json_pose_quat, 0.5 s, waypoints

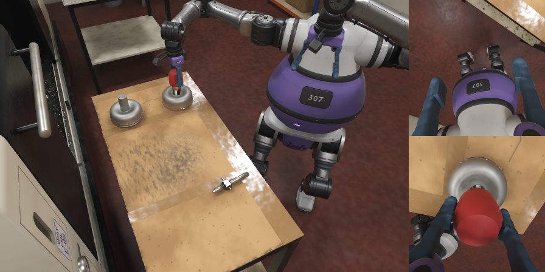R 244 -564 126, 0 0 -100, -71 -70 0, 59. L 373 -50 373, 0 0 -100, 0 -100 0, 100. Camera 1155 -99 870, -63 -24 -74, -35 94 -1
{"right": {"position": [0.244, -0.564, 0.126], "rotation": [0.002, 0.923, -0.384, -0.001], "gripper": 0.059}, "left": {"position": [0.373, -0.050, 0.373], "rotation": [0.000, 1.000, 0.000, 0.000], "gripper": 0.100}}

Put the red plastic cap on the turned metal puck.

{"right": {"position": [0.244, -0.564, 0.113], "gripper": 0.054}}
